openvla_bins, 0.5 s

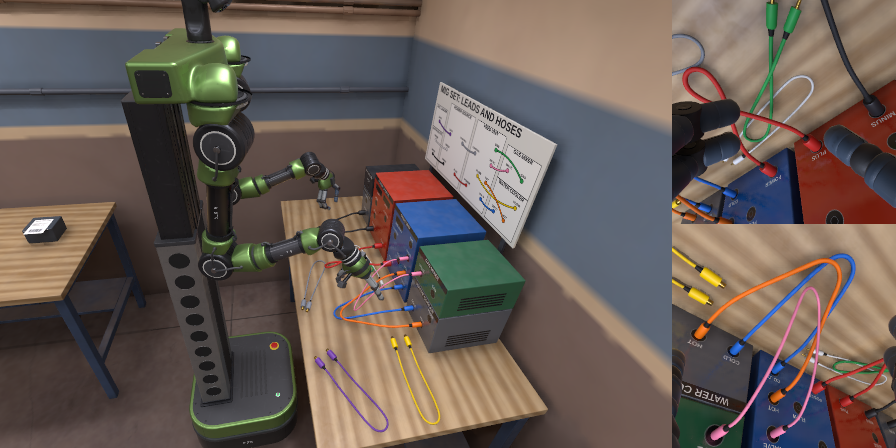R 76 199 1134, 13 65 75, -84 -34 43, 126, tips 0 -75 146, 12 74 147, -12 74 147. L -20 -89 1595, 19 85 49, 58 -50 64, 51, tips 0 34 138, 12 -35 140, -12 -35 139. Base. Camera 1061, 4 -83 -56

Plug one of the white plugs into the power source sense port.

128 128 128 128 128 128 255 128 128 128 128 128 128 128 128 128 177 178 95 128 158 147 95 128 124 123 128 133 122 128 133 122 128 128 128
